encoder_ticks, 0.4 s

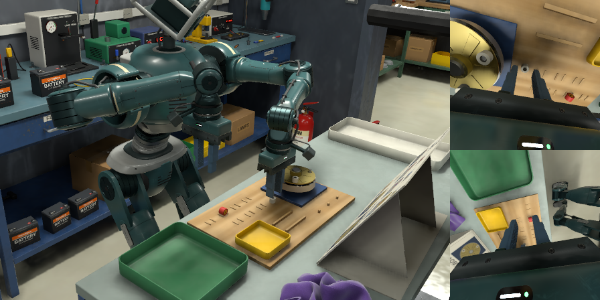R joints 115 56 -94 105 -73 102 -40, 426 -263 1069, 0 0 -100, -100 0 0, 30. L joints 97 4 -99 74 99 -84 69, 482 -44 932, 0 0 -100, 0 -100 0, 29. Torso joints 356. Base. Camera 1088 -1006 1575, -57 70 -42, 76 65 4
3351,2686,977,3241,1223,3208,1594,30,3155,2091,924,2893,3179,1094,2836,29,356,0,0,2048

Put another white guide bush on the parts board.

3355,2684,979,3237,1227,3213,1593,30,3222,2150,949,2891,3230,1034,2777,29,352,0,0,2048
